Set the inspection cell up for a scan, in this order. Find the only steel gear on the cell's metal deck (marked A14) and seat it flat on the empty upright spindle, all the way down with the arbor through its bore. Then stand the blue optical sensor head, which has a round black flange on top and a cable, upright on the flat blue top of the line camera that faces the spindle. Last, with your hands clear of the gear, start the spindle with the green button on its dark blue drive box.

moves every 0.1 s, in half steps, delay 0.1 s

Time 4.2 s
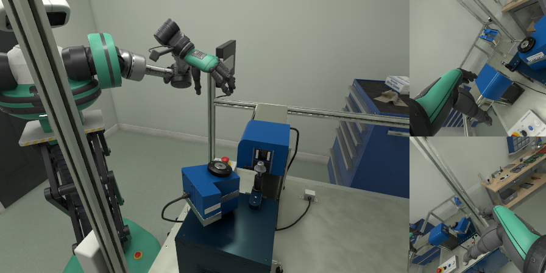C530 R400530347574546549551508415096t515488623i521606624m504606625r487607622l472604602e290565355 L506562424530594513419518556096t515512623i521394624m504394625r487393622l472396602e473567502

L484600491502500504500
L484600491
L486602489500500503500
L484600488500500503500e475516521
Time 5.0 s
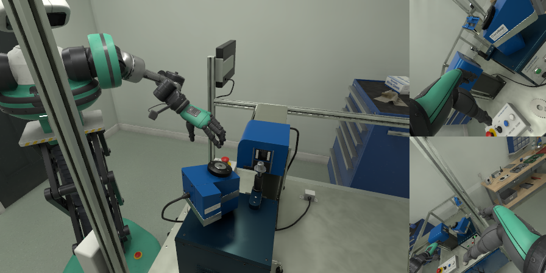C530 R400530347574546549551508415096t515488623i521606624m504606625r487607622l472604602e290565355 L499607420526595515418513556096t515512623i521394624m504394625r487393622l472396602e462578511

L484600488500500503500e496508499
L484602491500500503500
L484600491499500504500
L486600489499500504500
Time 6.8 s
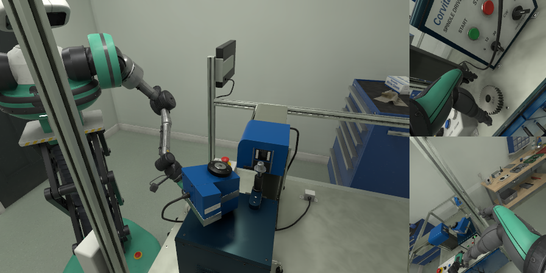C530 R400530347574546549551508415096t515488623i521606624m504606625r487607622l472604602e290565355 L490674415521596517418507556096t515512623i521394624m504394625r487393622l472396602e450598500

L500534500
L498538499
L498532499
L500518500
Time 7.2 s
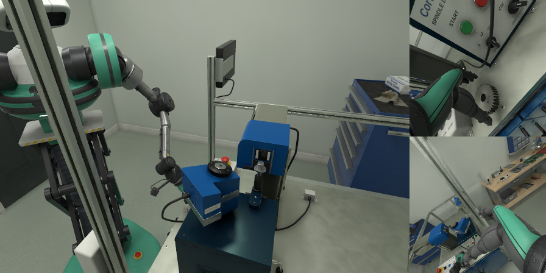C530 R400530347574546549551508415096t515488623i521606624m504606625r487607622l472604602e290565355 L490679415520596518418507556096t515512623i521394624m504394625r487393622l472396602e448600498

L499508502
hold
hold
Lt501494502m500508500
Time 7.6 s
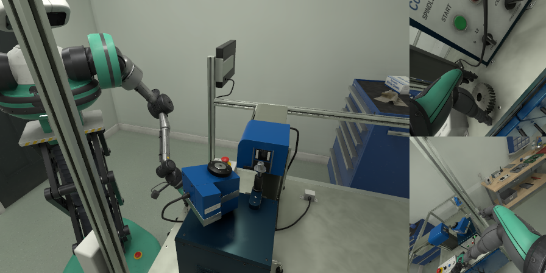C530 R400530347574546549551508415096t515488623i521606624m504606625r487607622l472604602e290565355 L490682415521596517418507556096t515512623i521394624m504394625r487393622l472396602e447601498

Lt502490501i501504501m500515501
Li501514504m499514501
L500498500t500501500i503515504m498508503
Lt502488500i502515503m499507503
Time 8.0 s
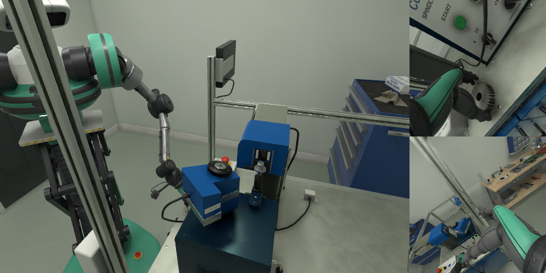C530 R400530347574546549551508415096t515488623i521606624m504606625r487607622l472604602e290565355 L490682415521596517418507556084t517505624i522403627m503408626r487393622l472396602e447601498

Lt503483500i500515502m499508502
Lt502489500i499515501m500511501
Lt502487498i499515501m500511500
Lt501483497m501512499
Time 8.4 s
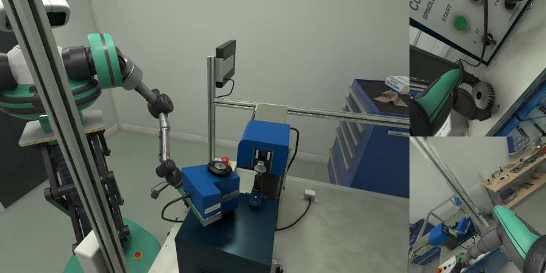C530 R400530347574546549551508415096t515488623i521606624m504606625r487607622l472604602e290565355 L491682415521596517418508556070t518501624i524415629m502417629r487393622l472396602e447601498

Lt501479498m501513498
Lt500475497
Lt499472497
L500496500t499469497
L497476500
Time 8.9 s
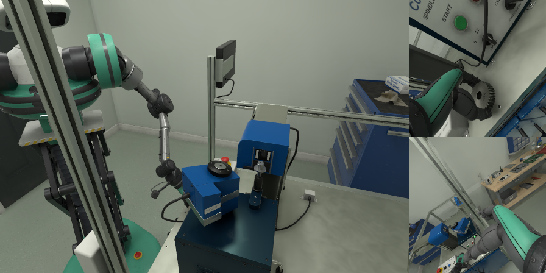C530 R400530347574546549551508415096t515488623i521606624m504606625r487607622l472604602e290565355 L490682415521596517418507556069t520499624i524414629m502418630r487393622l472396602e447601498

L497448500e520478517
L498416499498502499500
L501392498
L508384496500504497500
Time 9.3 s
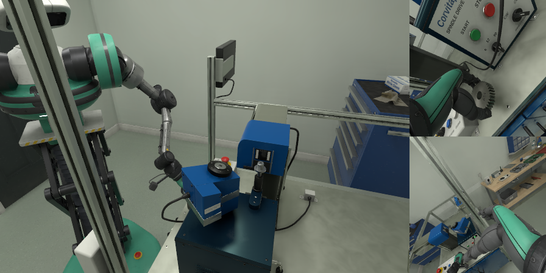C530 R400530347574546549551508415096t515488623i521606624m504606625r487607622l472604602e290565355 L490670415521596517418508557069t520499624i524414629m502418630r487393622l472396602e451597501

L516384495501506496500
L522388494500506497500e541450515
L524388491500508497500e540448513
L524388491498508496500e536450509
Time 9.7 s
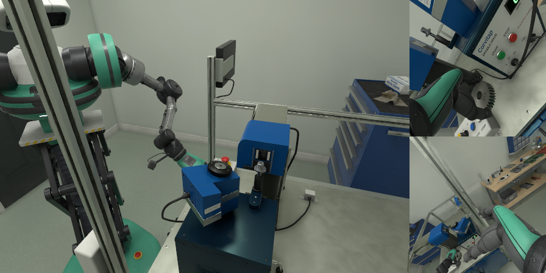C530 R400530347574546549551508415096t515488623i521606624m504606625r487607622l472604602e290565355 L494646414524596515421510560069t520499624i524414629m502418630r487393622l472396602e458587506

L523386492498506496500e528454509
L522388494498506496500e522462507
L523388492499508494500e518468503
L523388492501508496500e516476499
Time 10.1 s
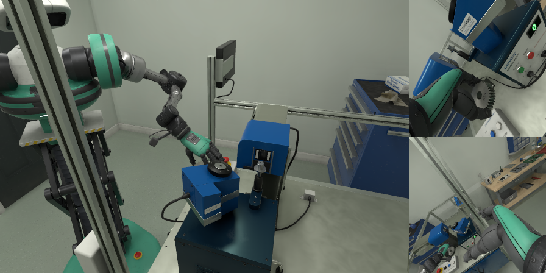C530 R400530347574546549551508415096t515488623i521606624m504606625r487607622l472604602e290565355 L499623412527596512424513564069t520499624i524414629m502418630r487393622l472396602e464578508

L523388492500506497500e518478493
L523390492498506496500e519480491
L523390492498508496500e520480487
L526390489500508497500e527472480
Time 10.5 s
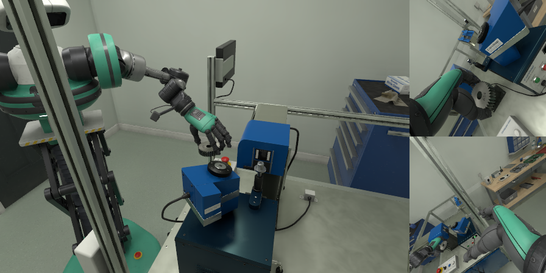C530 R400530347574546549551508415096t515488623i521606624m504606625r487607622l472604602e290565355 L504600410530595510428516568069t520499624i524414629m502418630r487393622l472396602e467573507

R497498500 L531396481500508497500e535458473
L541412461500508500500e546430464
L553432442502510501500e550396460
L559462427504510505500
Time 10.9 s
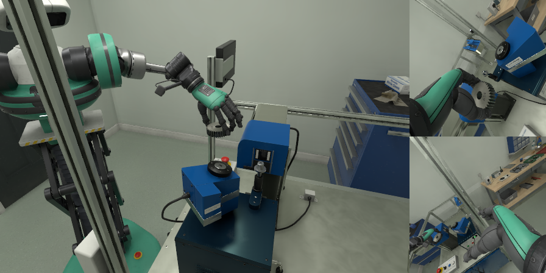C530 R400530347574546549551508415096t515488623i521606624m504606625r487607622l472604602e290565355 L512580404531595508433516572069t520499624i524414629m502418630r487393622l472396602e475564501

L564488420505508506500
L567508420505506506500e512334420
L564516420502506507500
L560532435501506506500
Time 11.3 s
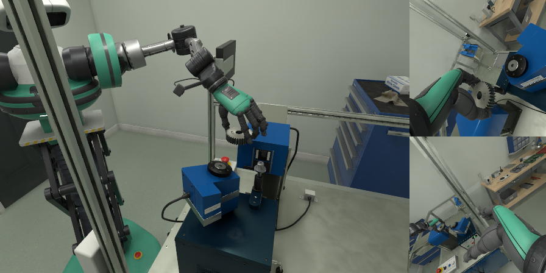C530 R400530347574546549551508415096t515488623i521606624m504606625r487607622l472604602e290565355 L527579388527596511436509577069t520499624i524414629m502418630r487393622l472396602e481529488

L560542460499506504500
L553550489
L542544511
L524528515
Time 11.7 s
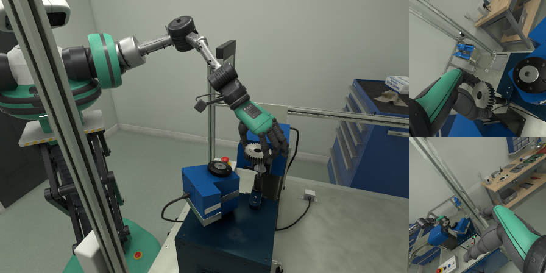C530 R400530346574546549551508415096t515488623i521606624m504606625r487607622l472604602e290565355 L538588380524596511439506579069t520499624i524414629m502418630r487393622l472396602e482522472

L510512510
hold
hold
hold
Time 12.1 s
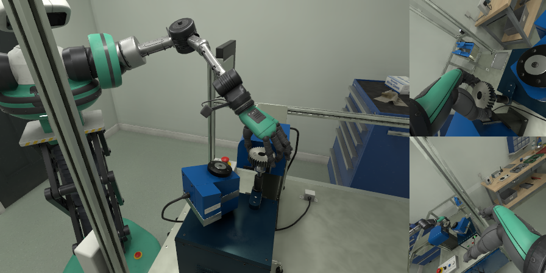C530 R400530347574546549551508415096t515488623i521606624m504606625r487607622l472604602e290565355 L541591382525596510439507579069t520499624i524414629m502418630r487393622l472396602e482523472

hold
hold
hold
L496494502
hold
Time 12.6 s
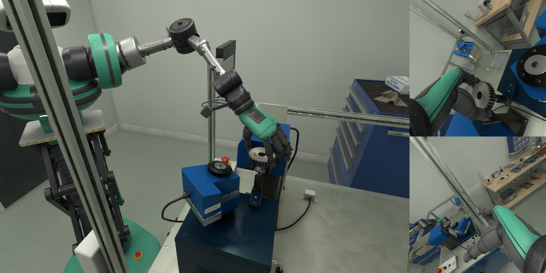C530 R400530347574546549551508415096t515488623i521606624m504606625r487607622l472604602e290565355 L541591382525596510439507579069t520499624i524414629m502418630r487393622l472396602e482523472

hold
hold
L499496502
L499500502498500503500
L499502502496500505500
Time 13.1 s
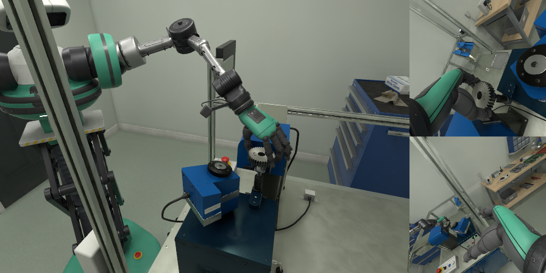C530 R400530347574546549551508415096t515488623i521606624m504606625r487607622l472604602e290565355 L541591382524596510439507579069t520499624i524414629m502418630r487393622l472396602e482523472

L497504500
L497506500
L497506500
L497506500
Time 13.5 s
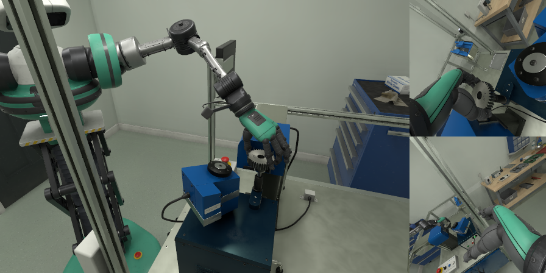C530 R400530347574546549551508415096t515488623i521606624m504606625r487607622l472604602e290565355 L540594382522597509439507579069t520499624i524414629m502418630r487393622l472396602e482524472

L497506500
L499510502
L499514502
L500518503
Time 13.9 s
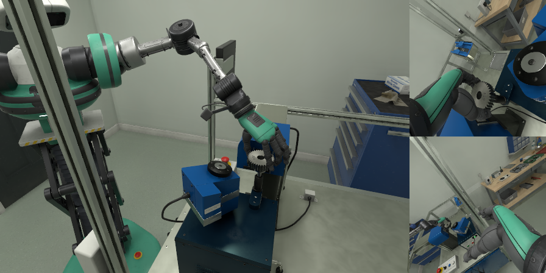C530 R400530347574546549551508415096t515488623i521606624m504606625r487607622l472604602e290565355 L540594382523597508439508579069t518499624i524414629m502418630r487393622l472396602e482525472

L500522503
L499518502
L497506500
L496502502
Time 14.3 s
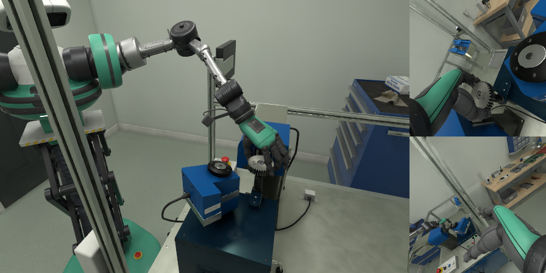C530 R401530346574546549551508415096t515488623i521606624m504606625r487607622l472604602e290565355 L541599382522597509439507579069t518499624i524413629m502417630r487393622l472396602e483525471

L496506502
L499510502
L499514502
L499516502
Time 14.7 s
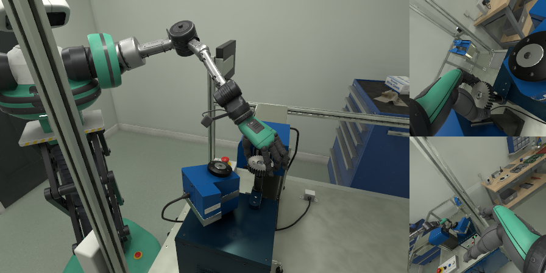C530 R400530347574546549551508415096t515488623i521606624m504606625r487607622l472604602e290565355 L540599382523597508439508579069t517499624i524413629m502417630r487393622l472396602e483526471

L501498498500500500500
L502498501502500501500
hold
L499498502
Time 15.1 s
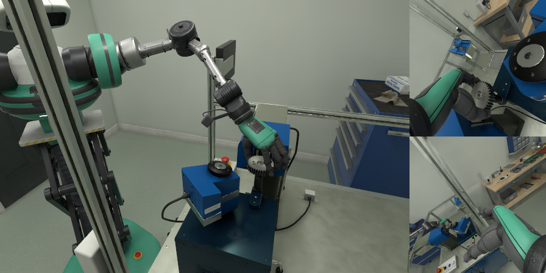C530 R400530347574546549551508415096t515488623i521606624m504606625r487607622l472604602e290565355 L540599382523597508439508579069t518499624i524413629m502417630r487393622l472396602e483525471

hold
hold
L499500502t497496500i499513501m501512498
L499504502t499498500i499505500m501505499
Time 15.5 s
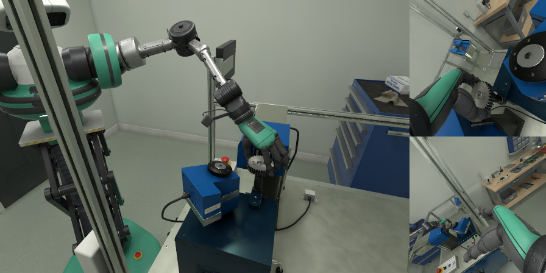C530 R400530347574546549551508415096t515488623i521606624m504606625r487607622l472604602e290565355 L540599382523597508439508579069t518499624i524413629m502417630r487393622l472396602e483525471

Lt500499500i500499500m500499500
L498496503t501499500i500497500m500498500
L498472503498502506500t501500500i500497500m500498500
L500442500496504509500t501502500m500498500
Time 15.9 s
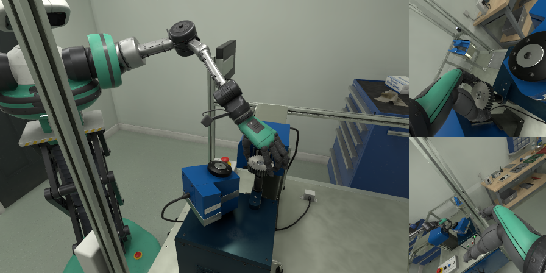C530 R400530347574546549551508415096t515488623i521606624m504606625r487607622l472604602e290565355 L540598382522597508439507579073t518501624i524411629m502414630r487393622l472396602e483525471

L496416499492504514500t500504500i500499500m500497499
L486406495490506517500t499507500i499491498m501491497
L458424479489508522500t498509499i498488497m502486496
L430454463488508523500t498508499i498488497m502482497
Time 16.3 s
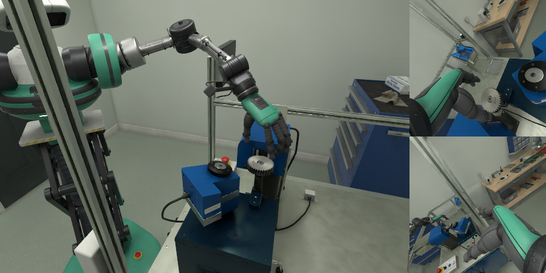C530 R400530347574546549551508415096t515488623i521606624m504606625r487607622l472604602e290565355 L538581381511599501441506581084t517507624i524407628m502408628r487393622l472396602e482524476

L414480454489508524500i498490497
L411494452489508524500t499501500i499492498m501494499
L408500452488508523500
L415504457488508523500
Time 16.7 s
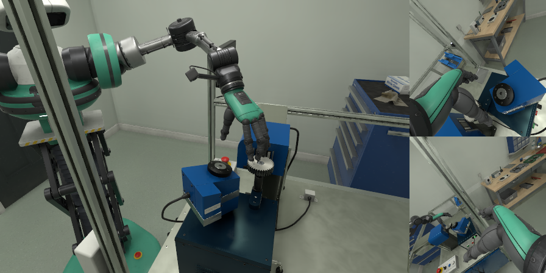C530 R400530347574546549551508415096t515488623i521606624m504606625r487607622l472604602e290565355 L519577370494600493446503584096t515513623i521396625m504393625r487393622l472396602e482523475

L440516470488508523500m500501500
L466526482489506519500
L488522493493504512500
L497510498
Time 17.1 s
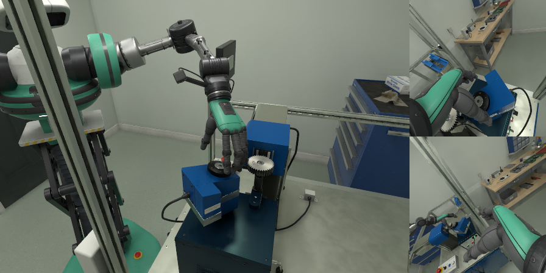C530 R400530347574546549551508415096t515488623i521606624m504606625r487607622l472604602e290565355 L506581364479597486450502586096t515512623i521395624m504394625r487393622l472396602e482524474

L500504500499500502500
hold
hold
hold
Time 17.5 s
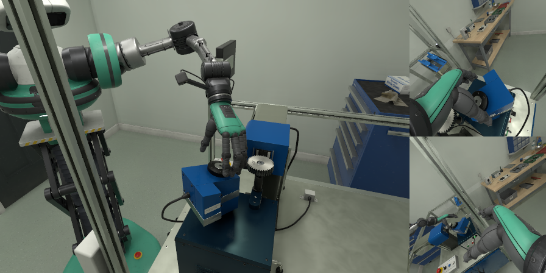C530 R400530347574546549551508415096t515488623i521606624m504606625r487607622l472604602e290565355 L506582364477596485450502587096t515512623i521395624m504394625r487393622l472396602e482525473

hold
hold
L503500500
hold
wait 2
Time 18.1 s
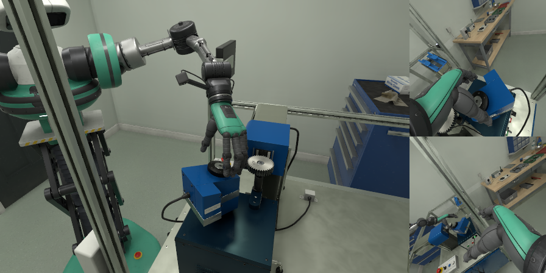C530 R400530347574546549551508415096t515488623i521606624m504606625r487607622l472604602e290565355 L507582364477596485450502586096t515512623i521395624m504394625r487393622l472396602e483525473

L502520497
L504542495500502500500
L502556497
L501556498
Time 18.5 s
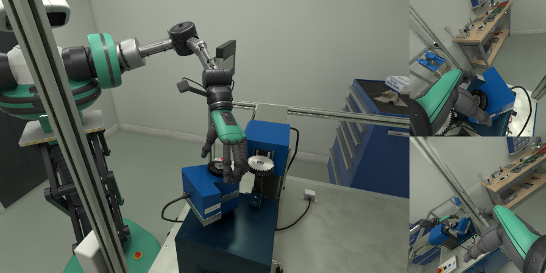C530 R400530347574546549551508415096t515488623i521606624m504606625r487607622l472604602e290565355 L507588363477596485451502587096t515512623i521395624m504394625r487393622l472396602e483526472

L500546500
L500534500
L500518500
hold
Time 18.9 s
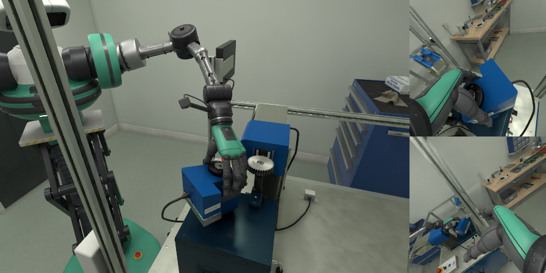C530 R400530347574546549551508415096t515488623i521606624m504606625r487607622l472604602e290565355 L507597363477596485451501587096t515514622i521395624m504394625r487393622l472396602e483528470

Lt500498501
hold
Lt500499500i500502500m500508500r500505500l500505503
Lt499502499i500508502m500515501r500513502l499511506
Lt499506498i501514503m499514501r498515503l496513506
Lt499508497i503515503m498508503r496515502l497513505
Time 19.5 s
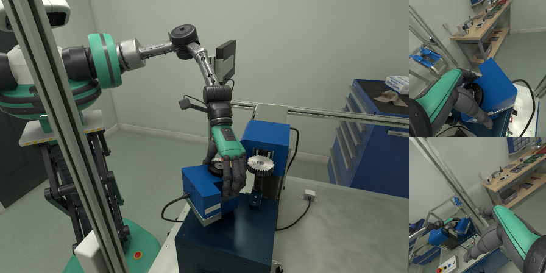C530 R400530347574546549551508415096t515488623i521606624m504606625r487607622l472604602e290565355 L507597363477596485451502587096t515517621i521398625m504402626r488399622l471401605e483528470

Lt500498501i502515502m498507503r497515501l498513504
Lt503483505i500513501m499508502r499514500l499513503
Lt503478505i499512500m500511500r501512500l499513502
Lt504474504i499512500m501511500r502512499l502496499
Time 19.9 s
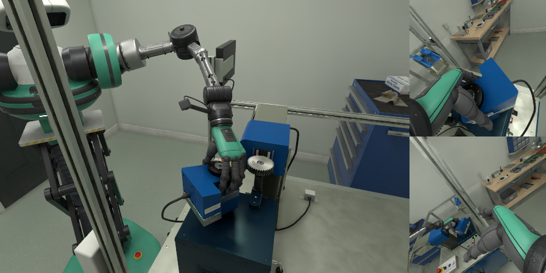C530 R400530346574546549551508415096t515488623i521606624m504606625r487607622l472604602e290565355 L507597363477596485451502587085t515516622i523417628m502414629r484418624l468418611e483528470

Lt503465503i499513500m501511500r502514498l502498499
Lt501464501m501511500r502513498
Lt500464500m501512499
Lt498464499
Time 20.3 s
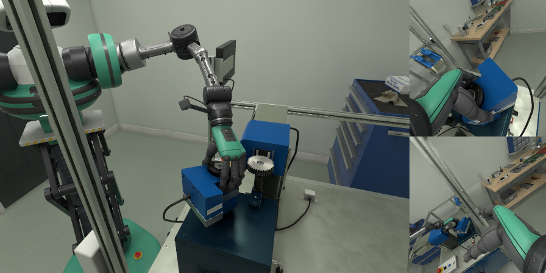C530 R400530347574546549551508415096t515488623i521606624m504606625r487607622l472604602e290565355 L507597363478596485451502587073t521506624i523417629m503418630r484420625l469418611e483528470

Lt496464498i500515499r502513498
Lt495464498
hold
L498500499
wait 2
L498492499
L498482499
L498472499
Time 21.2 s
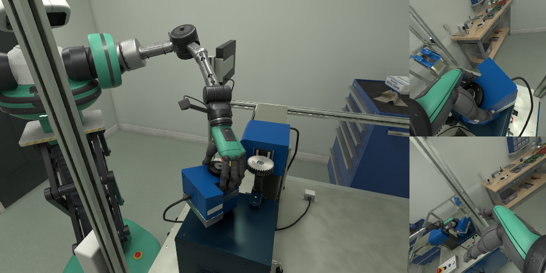C530 R400530347574546549551508415096t515488623i521606624m504606625r487607622l472604602e290565355 L507597363478596485451502587072t520503624i523415628m503417630r484419625l469418611e483528470

L498464499
L497468500
L496470502
L499478502499500502500l501500500
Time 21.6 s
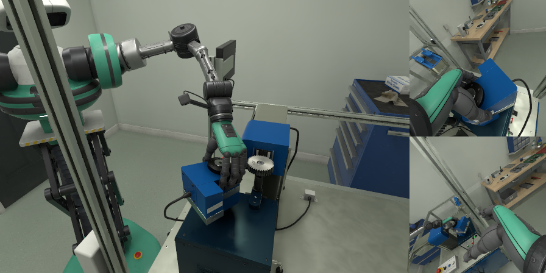C530 R401530346574546549551508415096t515488623i521606624m504606625r487607622l472604602e290565355 L507594363477596486451501587072t519503624i523416628m502417631r484419625l469417610e483527470

L500484500
Ll501500499
hold
hold
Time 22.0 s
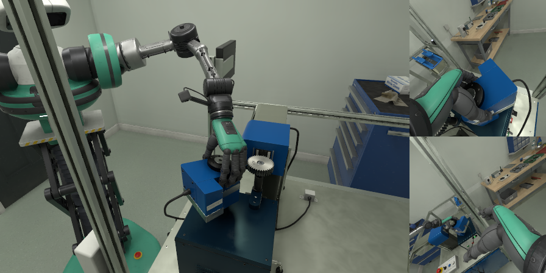C530 R400530346574546549551508415096t515488623i521606624m504606625r487607622l472604602e290565355 L507592363477596485451501587072t519503624i523416628m502417631r484418625l470417610e483527471

hold
L495488504
L495486504
Ll501500499
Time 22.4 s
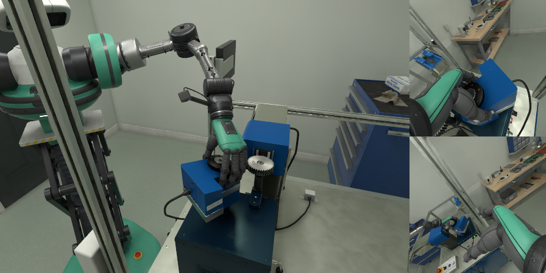C530 R400530346574546549551508415096t515488623i521606624m504606625r487607622l472604602e290565355 L507592363477596485451501587072t519503624i523416628m502417631r484418625l470417609e483527471

Ll501499499
hold
hold
L498472503
L498452503
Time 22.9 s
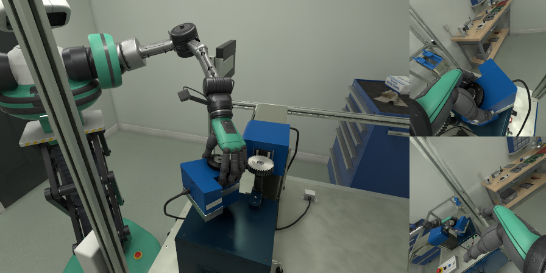C530 R400530346574546549551508415096t515488623i521606624m504606625r487607622l472604602e290565355 L507592363477596485451501587072t519503624i523416628m502417631r484418625l471416608e483527471

L497426500
L496412502
L496396502499502502500
L498388503
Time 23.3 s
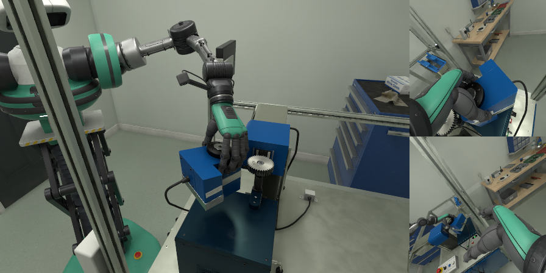C530 R401530346574546549551508415096t515488623i521606624m504606625r487607622l472604602e290565355 L507580363477596485451502587072t518503624i524416628m502417631r484418625l471416608e482524473

L499382502496502502500
L502386507
L518398523497504500500
L538416543497504500500
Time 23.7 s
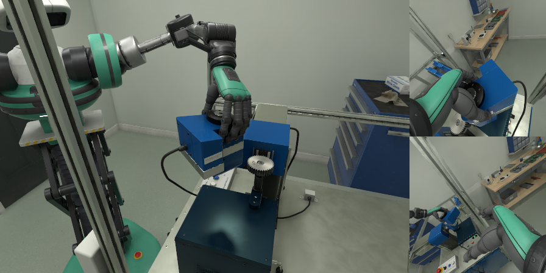C530 R400530346574546549551508415096t515488623i521606624m504606625r487607622l472604602e290565355 L507557363476596484452502588072t518503624i524416628m502417631r484418625l471416608e481519473

L557448564498504503500
L569476576498502503500
L573490579496502502500
L572492578496504502500
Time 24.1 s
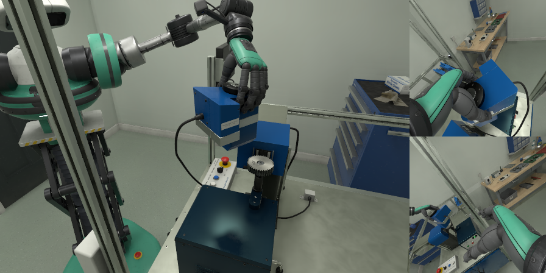C530 R400530346574546549551508415096t515488623i521606624m504606625r487607622l472604602e290565355 L519547375475595483454503589072t518503624i524416628m502417631r484418625l471416608e481520477

L569492578
L567492577499502502500
L567490577497502500500
L567492574497504500500
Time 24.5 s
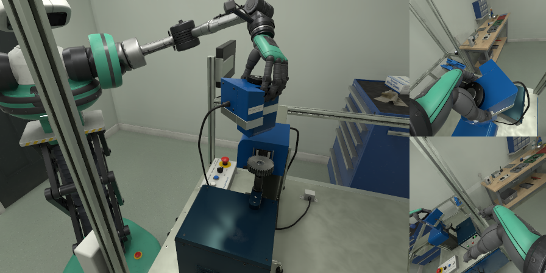C530 R401530347574546549551508415096t515488623i521606624m504606625r487607622l472604602e290565355 L535547392473595482456505590072t518503624i524416628m502417631r484418625l471416608e482524481

L562492568
L553496559499502502500
L536506542
L519516524
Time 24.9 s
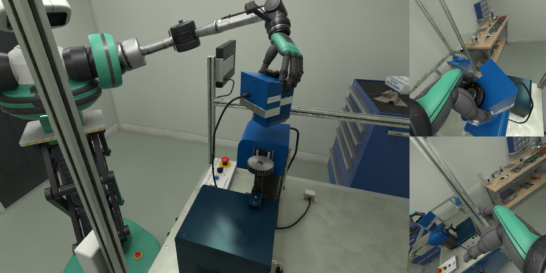C530 R401530347574546549551508415096t515488623i521606624m504606625r487607622l472604602e290565355 L549547407473594481458506590072t518503624i524416628m502417631r484418625l471416608e482524476

L506512512
L498502506
hold
hold
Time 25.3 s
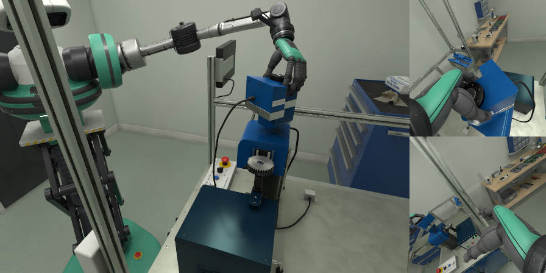C530 R401530346574546549551508415096t515488623i521606624m504606625r487607622l472604602e290565355 L552551410472594481458506590072t518503624i524416628m502417631r484418625l471416608e483525474

hold
hold
hold
L494490501
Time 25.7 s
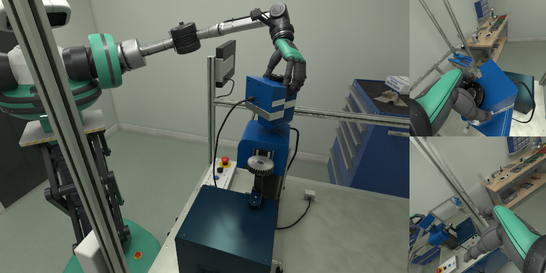C530 R401530347574546549551508415096t515488623i521606624m504606625r487607622l472604602e290565355 L552551410473594481458506590072t518503624i524416628m502417631r484418625l471416608e483525474

hold
L494490501
hold
hold
